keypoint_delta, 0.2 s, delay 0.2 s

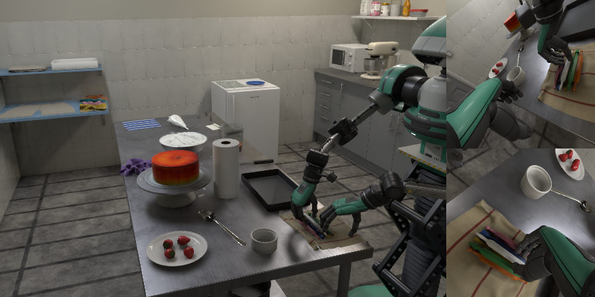R 305 717 1245, 35 93 13, -87 37 -32, 17, tips 15 30 125, 21 63 125, 4 63 125, -13 63 122, -28 65 109. L 349 649 1051, -13 99 6, 91 14 -39, 60, tips 15 -10 124, 21 -84 125, 4 -85 125, -13 -85 121, -28 -87 109. Base. Camera 1594, 0 34 94, 100 1 0

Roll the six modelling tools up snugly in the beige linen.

R500487500504498501496501498t500500500i500500500m500500500r500500500l500500500 L500500500496499502504501498t500500500i500500500m500500500r500500500l500501500 B500500500
